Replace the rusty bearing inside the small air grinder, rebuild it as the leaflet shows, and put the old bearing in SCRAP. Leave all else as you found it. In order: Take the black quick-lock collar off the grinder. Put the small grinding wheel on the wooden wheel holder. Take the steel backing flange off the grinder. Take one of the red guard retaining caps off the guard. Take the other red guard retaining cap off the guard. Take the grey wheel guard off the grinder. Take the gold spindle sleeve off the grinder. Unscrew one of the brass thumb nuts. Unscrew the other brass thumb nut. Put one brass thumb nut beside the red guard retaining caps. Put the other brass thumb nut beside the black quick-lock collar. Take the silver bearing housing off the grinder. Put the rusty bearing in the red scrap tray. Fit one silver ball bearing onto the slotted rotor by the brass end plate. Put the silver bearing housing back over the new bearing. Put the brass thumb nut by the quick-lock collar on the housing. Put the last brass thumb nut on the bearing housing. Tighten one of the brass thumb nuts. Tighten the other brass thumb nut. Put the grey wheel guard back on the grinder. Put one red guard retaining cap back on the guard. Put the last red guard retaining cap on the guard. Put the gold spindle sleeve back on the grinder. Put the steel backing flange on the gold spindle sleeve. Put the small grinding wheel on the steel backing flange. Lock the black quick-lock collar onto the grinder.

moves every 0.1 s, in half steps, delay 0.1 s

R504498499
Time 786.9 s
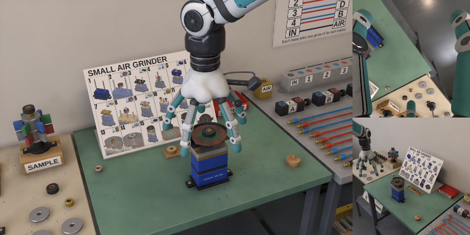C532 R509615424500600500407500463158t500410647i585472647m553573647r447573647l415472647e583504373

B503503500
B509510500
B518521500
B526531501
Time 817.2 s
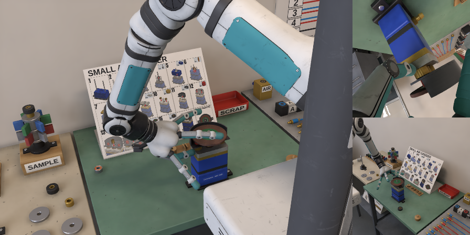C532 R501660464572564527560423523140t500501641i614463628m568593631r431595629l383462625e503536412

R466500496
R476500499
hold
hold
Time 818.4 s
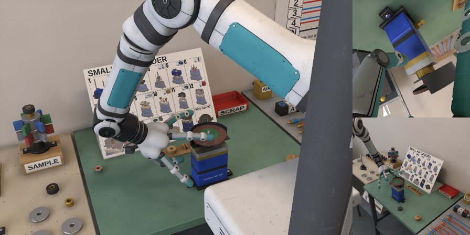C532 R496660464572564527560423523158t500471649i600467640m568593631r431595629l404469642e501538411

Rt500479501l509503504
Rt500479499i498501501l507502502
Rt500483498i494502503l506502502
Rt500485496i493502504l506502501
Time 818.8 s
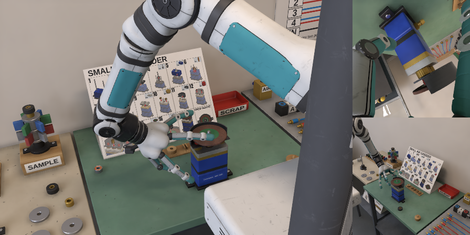C532 R496660464572564527560423523158t500445650i598468641m568593631r431595629l415472646e501538411

Rt500488496i493502503l506502501
R504494499496498501500i494502502l505502500
R504474500483490505500l505502500
R507452501467480509500t500500499i494502502l506502500
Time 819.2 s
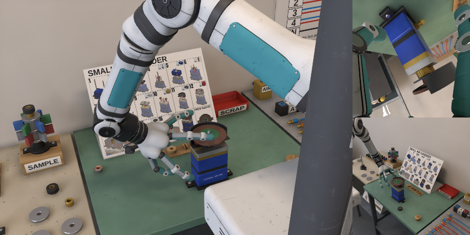C532 R496660464571565527560424526158t500431646i589471645m568593631r431595629l422475648e502536411

R512436504453468512500i493502502l506502500
R518430508444458516500t500502499i493502502l506502500
R522432511443454519500t500502499i494502501l506502500
R527440513446452522500t500502499i495502501l506502499
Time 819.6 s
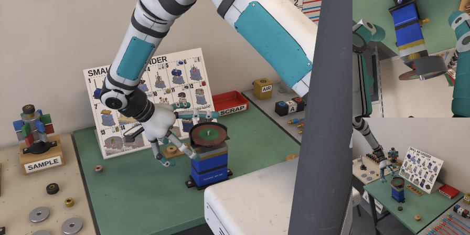C532 R498647465558580517555446564158t500433645i582473647m568593631r431595629l429477647e516520409

R529446514449452523500t500502499i495502500l506502499
R532450515453452523500i495502500
R535454516458450523500i495502500
R537458517461448526500i494502500
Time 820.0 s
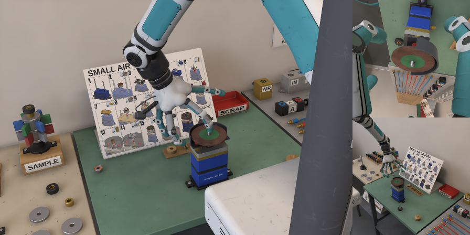C532 R503636467539592504531483593158t500435644i575476648m568593631r431595629l436479647e530510408

R543464521464448528500t500499501i494502500
R548476522464448529500i494502500
R540506519468448532500t500498501i494501499
R529538514472448533500t500498501i495501499
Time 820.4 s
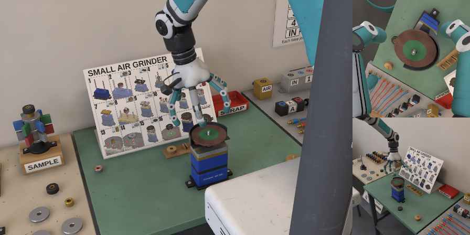C532 R511631472520597489494512599158t500434645i568478648m568593631r431595629l436479646e540507410

R516550509480460525500t500498501
R508544503490474517500t500498501
R504524499497488510500t500497501
R502508495499496503500
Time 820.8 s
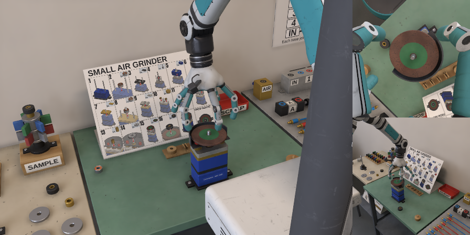C532 R513640473508598481466521592158t500431646i564479647m568593631r431595629l436479646e541511416

Rt500497500
R502498499500500500500t500498500
R503500501t500501500
R503514501
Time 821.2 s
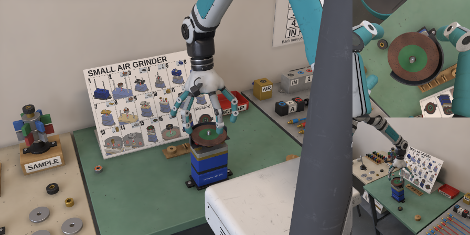C532 R513641473507598480466521591158t500428646i564479647m568593631r431595629l436479646e541511416

R500530500
R500538500
R502538499
R504528499
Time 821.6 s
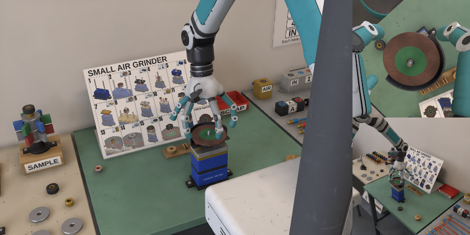C532 R513648473507598480466521592158t500430646i564479647m568593631r431595629l436479646e539515420

R503520497
R501510497501500502500
hold
R504498499
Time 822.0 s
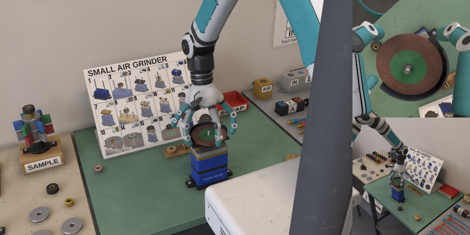C532 R513651473507598481465521592158t500430646i564479647m568593631r431595629l436479646e538516421

hold
Ri493502500l507502500
Ri492503500l508502500
Ri492503500l508502500
Ri492503500l508503500
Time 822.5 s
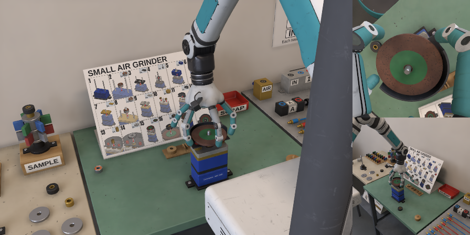C532 R513651473507598481465521592158t500430646i558481647m568593631r431595629l442481646e538516421

Ri493502500l507503500
Ri493502500l507503500
Ri492502499l508502499
hold
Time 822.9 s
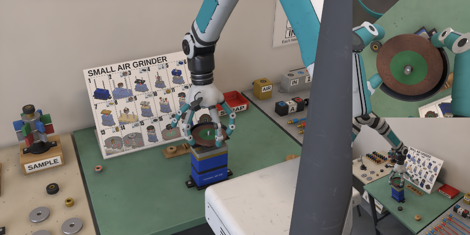C532 R513651473507598480465521592158t500430646i554483647m568593631r431595629l446483646e538516421

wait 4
R503498497
hold
R503498497
hold
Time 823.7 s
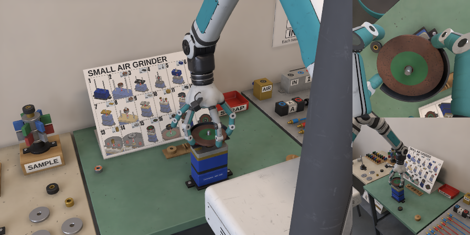C532 R513651473507598481465521592158t500430646i554484646m568593631r431595629l446483646e539516421

hold
hold
Rt500510501
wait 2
Rt500505500
